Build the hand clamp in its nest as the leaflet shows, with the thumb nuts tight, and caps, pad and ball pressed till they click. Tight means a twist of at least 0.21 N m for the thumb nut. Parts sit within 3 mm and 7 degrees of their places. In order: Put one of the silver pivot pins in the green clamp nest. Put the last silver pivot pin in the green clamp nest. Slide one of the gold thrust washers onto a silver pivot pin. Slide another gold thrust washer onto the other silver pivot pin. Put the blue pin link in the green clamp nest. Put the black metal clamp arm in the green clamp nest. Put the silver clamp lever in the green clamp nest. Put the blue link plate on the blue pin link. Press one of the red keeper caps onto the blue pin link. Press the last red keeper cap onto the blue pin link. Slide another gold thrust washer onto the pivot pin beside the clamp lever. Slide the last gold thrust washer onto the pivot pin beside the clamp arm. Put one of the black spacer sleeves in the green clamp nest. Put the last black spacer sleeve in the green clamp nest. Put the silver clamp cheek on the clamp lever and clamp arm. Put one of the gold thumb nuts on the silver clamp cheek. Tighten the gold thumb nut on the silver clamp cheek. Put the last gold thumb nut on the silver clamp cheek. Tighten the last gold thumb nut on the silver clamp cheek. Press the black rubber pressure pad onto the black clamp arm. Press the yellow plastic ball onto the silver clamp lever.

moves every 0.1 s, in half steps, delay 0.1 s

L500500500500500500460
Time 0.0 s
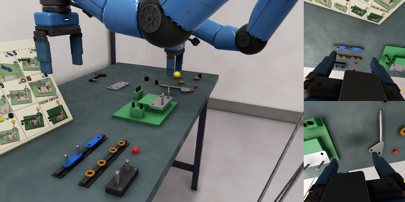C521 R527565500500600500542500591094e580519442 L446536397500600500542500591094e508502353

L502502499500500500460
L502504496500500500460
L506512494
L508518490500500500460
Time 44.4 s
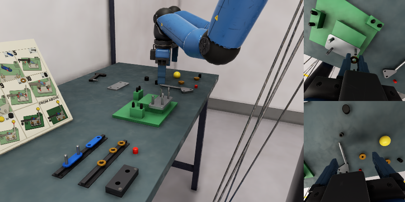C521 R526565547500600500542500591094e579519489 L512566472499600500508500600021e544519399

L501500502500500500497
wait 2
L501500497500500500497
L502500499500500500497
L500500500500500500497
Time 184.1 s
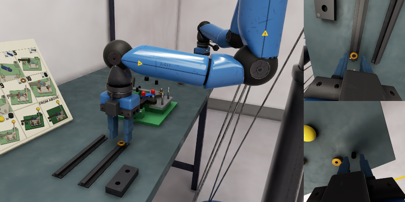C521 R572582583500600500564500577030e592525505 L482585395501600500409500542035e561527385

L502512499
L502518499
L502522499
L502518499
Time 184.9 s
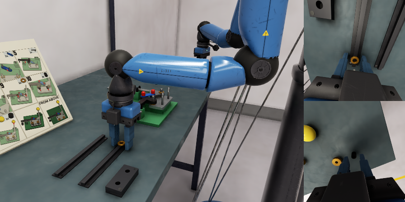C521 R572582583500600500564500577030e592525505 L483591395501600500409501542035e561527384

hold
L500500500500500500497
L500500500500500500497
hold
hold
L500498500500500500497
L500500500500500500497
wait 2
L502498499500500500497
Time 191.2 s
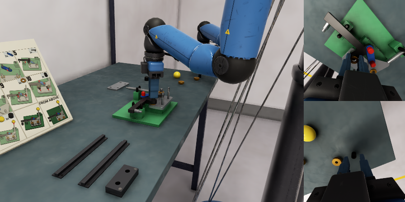C521 R572582583500600500564500577030e592525505 L504574453500600500483500599021e550528388

L500498500500500500497
L500498500500500500497
L500500500500500500497
L502502499500500500497
L502504499500500500497
L501504502500500500497
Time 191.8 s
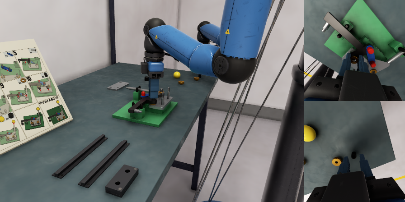C521 R572582583500600500564500577030e592525505 L504574453500600500483500599021e550528388

L501504502500500500497
L500504500500500500497
L500504500
L500500500
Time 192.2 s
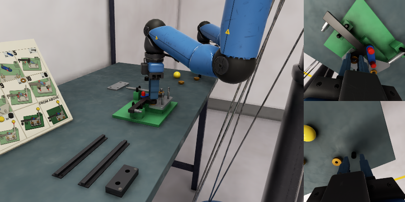C521 R572582583500600500564500577030e592525505 L504575453500600500483500599021e550528388

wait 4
L500498500500500500497
L500498500500500500497
L500500500500500500497
L502500499500500500497
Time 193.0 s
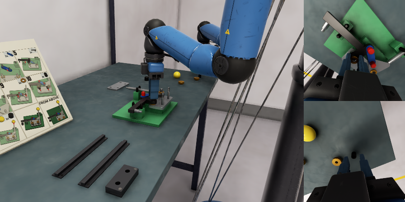C521 R572582583500600500564500577030e592525505 L504575453500600500483500599021e550528388

L501502497500500500497
L499504498
L499504498
L500502500500500500497
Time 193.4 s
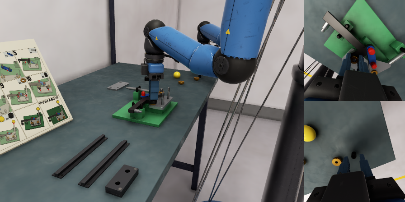C521 R572582583500600500564500577030e592525505 L504576452500600500483500599021e551528388

L500502500500500500497
L500504500501500502497
L500504500500500500497
hold
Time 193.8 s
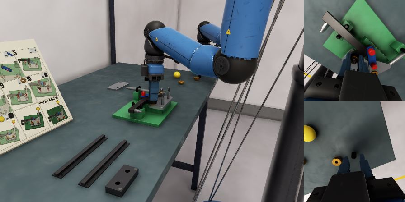C521 R572582583500600500564500577030e592525505 L504577452500600500483500599021e551528388

L500502500
L502504499
L502504499500500500497
L500502500501500502497
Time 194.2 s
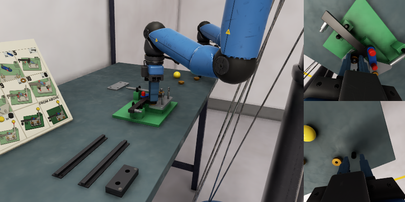C521 R572582583500600500564500577030e592525505 L505577452500600500483501599021e551528388

L500500500501500502497
hold
L500498500500500500497
L500500500500500500497
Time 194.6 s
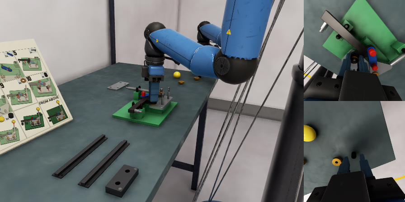C521 R572582583500600500564500577030e592525505 L505577452500600500483500599021e551528388

L500500500500500500511
hold
hold
hold
hold
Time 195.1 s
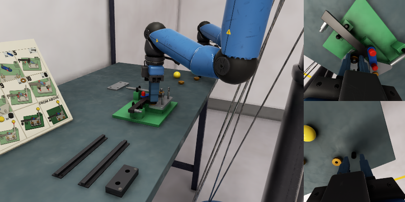C521 R572582583500600500564500577030e592525505 L505577452500600500483500599030e551528388

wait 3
L500498500
R502504499 L500494500
R501506497 L500490500
R501508497 L500488500
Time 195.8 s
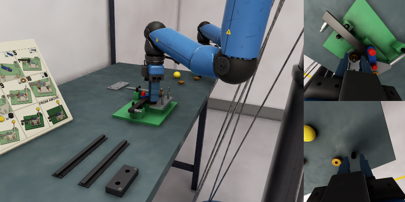C521 R573583583500600500564500577030e592525505 L505577452500600500483500599032e551528388

R501508497 L502488499
R501506497 L502488499
R501506497 L500490500
R500508500 L500490500
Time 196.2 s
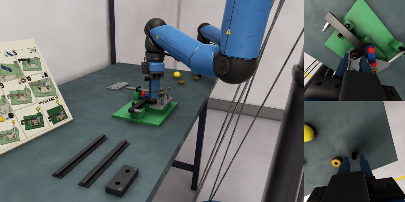C521 R573584582500600500564500577030e592525505 L505574452500600500483500599032e551528388

R500508500 L500488500
R500506500 L500488500
R499506498 L500488500
R500508500 L500488500
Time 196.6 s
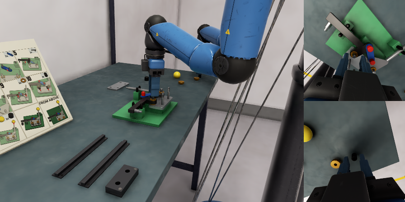C521 R573586582500600500564500577030e592525505 L505572452500600500483500599032e551528388

R500508500 L499488498
R500506500 L499488498
R500508500 L500488500
R500508500 L501488502
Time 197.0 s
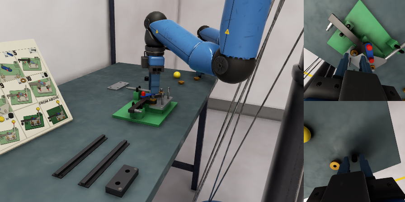C521 R572588582500600500564500577030e592525505 L504569452500600500483500599032e550528389

R500506500 L501488502
R500504500 L500490500
hold
hold
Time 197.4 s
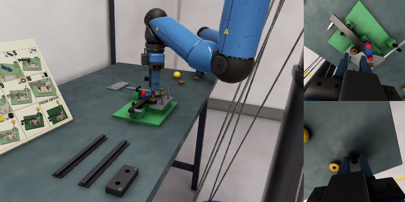C521 R572589582500600500564500577030e592525505 L505567452500600500483500599032e550527389

R500500500
hold
R500500500500500500495
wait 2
R502500499500500500495
hold
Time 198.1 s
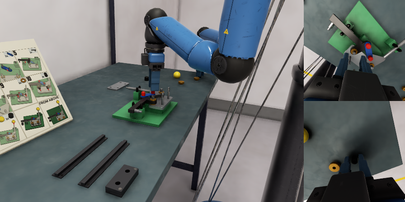C521 R572590582500600500564500577025e592525505 L505567452500600500483500599032e550527389

R500500500500500500495
hold
R500498500500500500495
hold
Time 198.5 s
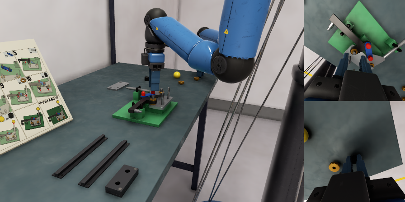C521 R573590582500600500564500577015e592525505 L505567452500600500483500599032e550527389

hold
hold
hold
R500498500 L499498496
R500494500 L499498491
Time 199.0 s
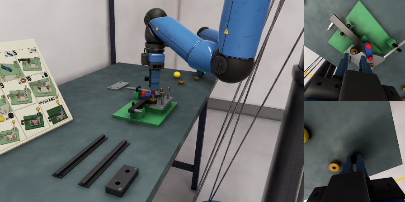C521 R573590582500600500564500577014e592525505 L504567452500600500483500599032e550527389

R498486501 L498500482
R499480498 L496500472
R499470498 L494500461
R501464497 L492500455
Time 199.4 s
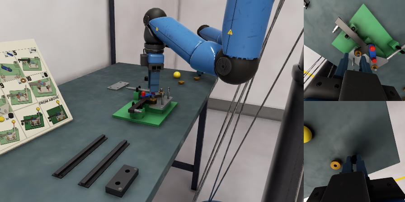C521 R572586582500600500564500577014e592525505 L504567448500600500483500599032e551528387

R500458493 L490500444
R495456484 L486498438
R486460468 L488498434
R478470452 L492498433
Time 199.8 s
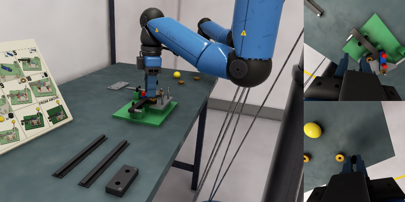C521 R571577580500600500564500577014e592525503 L501566435500600500483500599032e556527382

R471480440 L492496433
R467488431 L488496434
R467490428 L487500432
R467490428 L487500432
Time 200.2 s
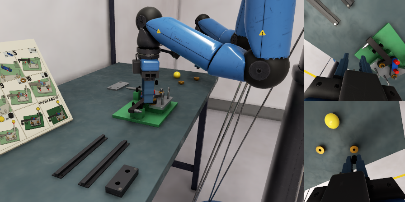C521 R565573566500600500564500577014e594527494 L499566420500600500483499599032e564527378

R466490429 L487500432
R465490428 L487500429
R465490425 L487502432
R464492423498498501500 L488502434
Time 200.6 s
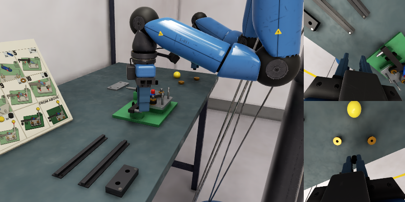C521 R557570550500600500564500577014e597528484 L496566405500600501483499599032e570526379

R465492425 L488502431
R466492426 L487502429
R467492428 L485500433
R470492429 L486500438
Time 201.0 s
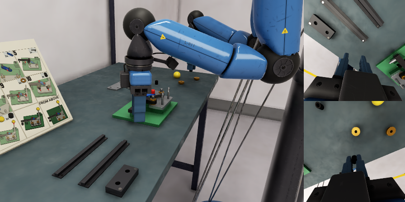C521 R551569535500600500563500577014e603527477 L494567392500600501483499599032e572525384

R468490430 L487500444
R466490429 L488500453
R463490429 L489500462
R462492427 L490500471
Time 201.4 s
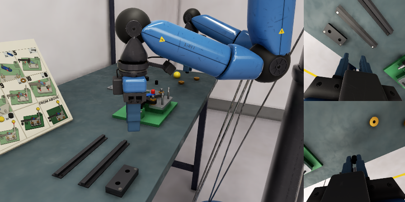C521 R544567519500600500563500577014e609527476 L492567379500600501483499599032e569526388

R463494429 L494498480
R464498430 L498498489
R466500429 L498498497
R466500426 L499498498
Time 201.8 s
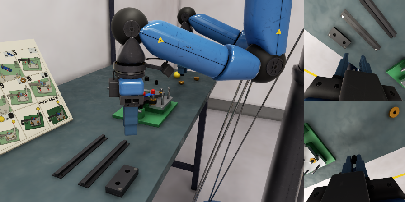C521 R535565501500600500563500577014e610527480 L490566374500600500483500599032e567526388

R466500426
R465500428
R467500431
R468498437
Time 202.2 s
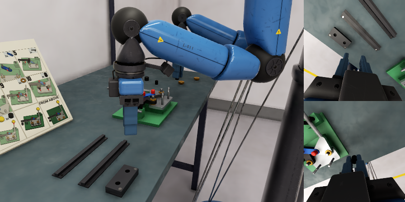C521 R528565485500600500563500577014e606527483 L490566374500600500483500599032e567526388

R474498445
R475498452
R478498459
R481498464500498500500
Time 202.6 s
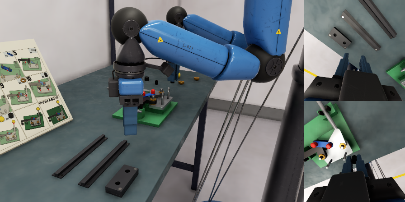C521 R523565475500600500563500577014e600528484 L490566374500600500483500599032e567526388

R487498473
R491498479
R493498486
R495498492
